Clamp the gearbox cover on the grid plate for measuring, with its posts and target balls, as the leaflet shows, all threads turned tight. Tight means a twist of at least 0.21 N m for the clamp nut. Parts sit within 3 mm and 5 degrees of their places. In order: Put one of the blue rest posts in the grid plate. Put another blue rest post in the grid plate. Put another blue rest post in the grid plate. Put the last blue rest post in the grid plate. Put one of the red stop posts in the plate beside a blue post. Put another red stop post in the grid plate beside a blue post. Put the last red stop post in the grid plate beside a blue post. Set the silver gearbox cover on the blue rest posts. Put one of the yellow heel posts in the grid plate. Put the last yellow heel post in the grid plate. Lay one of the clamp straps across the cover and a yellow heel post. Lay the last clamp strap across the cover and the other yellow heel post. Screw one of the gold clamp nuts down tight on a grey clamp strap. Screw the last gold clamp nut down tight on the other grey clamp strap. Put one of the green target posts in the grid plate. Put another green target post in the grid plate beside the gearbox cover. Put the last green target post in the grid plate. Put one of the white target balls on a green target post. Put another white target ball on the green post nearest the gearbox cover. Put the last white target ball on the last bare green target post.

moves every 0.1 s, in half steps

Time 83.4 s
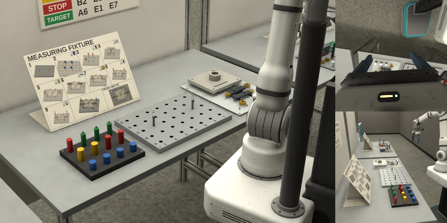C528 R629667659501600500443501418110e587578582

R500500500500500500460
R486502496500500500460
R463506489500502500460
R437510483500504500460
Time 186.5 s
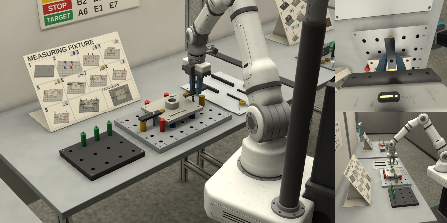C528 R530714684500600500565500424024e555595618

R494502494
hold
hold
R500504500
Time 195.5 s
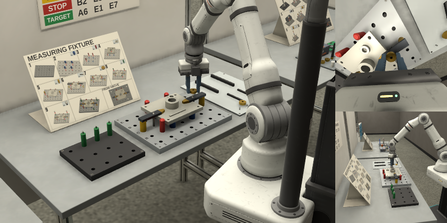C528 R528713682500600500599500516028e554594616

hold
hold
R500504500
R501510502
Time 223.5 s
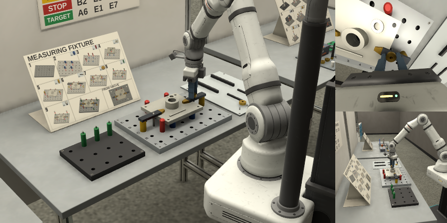C528 R528717682500600500536500593029e554596618

R502498499500572500509
R502498499499530498500
hold
hold
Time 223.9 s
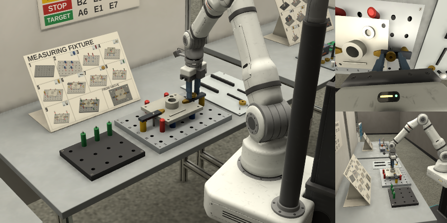C528 R528717682500600500565500576038e554596618

R500500500
hold
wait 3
R500500500501452502500
R500500500501406502500
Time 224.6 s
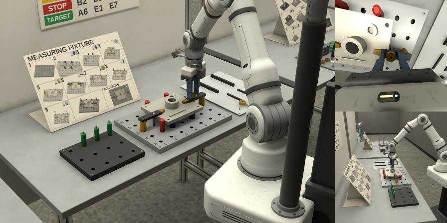C528 R528717682500600500547500588038e554596618

R500498500500384500500
R500498500500382500500
R500500500501382502500
R500500500501382502500
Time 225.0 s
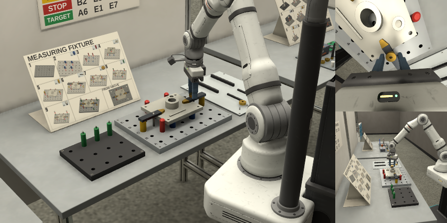C528 R528717682500600500467500594038e554596618

R500500500500382500500
R500500500500380500500
R500500500500382500500
R500500500500382500500
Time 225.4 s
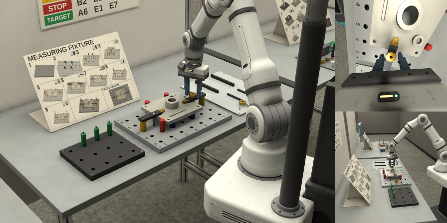C528 R528717682500600500412500548038e554596618

R499498498500382500500
R499500498500380500500
R502500499499382503500
R500500500499382503500
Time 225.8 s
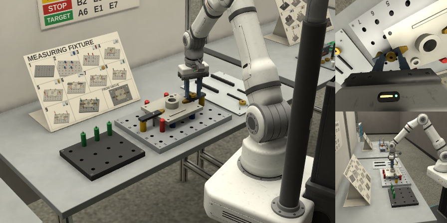C528 R528717682500600500410500457038e554596618

R501500502500382500500
R500500500502380499500
R500498500500382500500
R500498500500382500500
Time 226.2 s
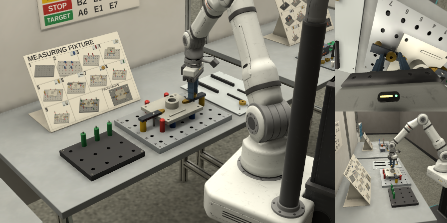C528 R528717682500600500471500404038e554596618

R500500500501382502500
R499500498501382502500
R502500499500382500500
R500500500500380500500
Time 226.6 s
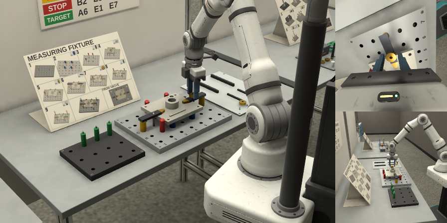C528 R528717682500600500543500410038e554596618

R500500500500380500500
R500500500501382502500
R500498500501382502500
R500498500500390500500
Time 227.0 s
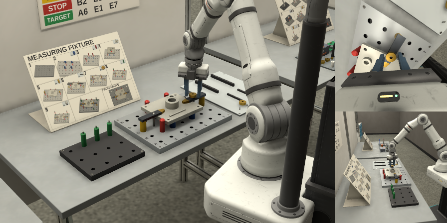C528 R528717682500600500598500481038e554596618

R500500500500428500500
hold
hold
R500498500500500500462
hold
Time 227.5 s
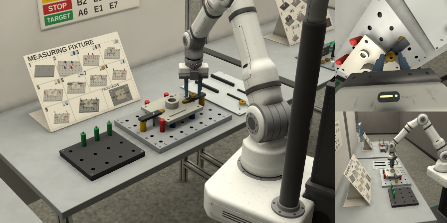C528 R528717682500600500600500503038e554596618

hold
hold
R500500500
hold
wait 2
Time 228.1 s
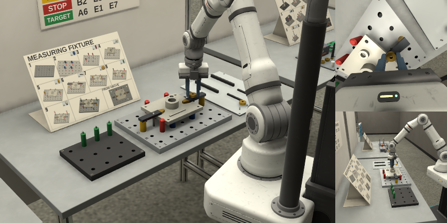C528 R528717682500600500600500503029e554596618

R500500500500546500500
R500500500500592500500
R500500500500618500500
R500500500500618500500
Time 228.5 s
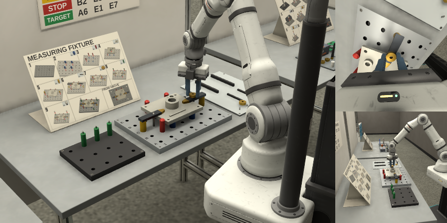C528 R528717682500600500589500454029e554596618

R500500500499618498500
R500500500499618498500
R500500500499618498500
R500500500500620500500
